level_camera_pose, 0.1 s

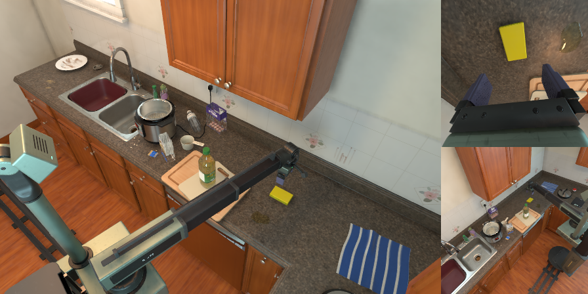R 333 1179 952, 0 100 0, -58 0 -81, 94. Base. Camera 2273, 0 71 70, 100 0 0
R583795488500600500442500419094 B500500500

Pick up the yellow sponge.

R583802488
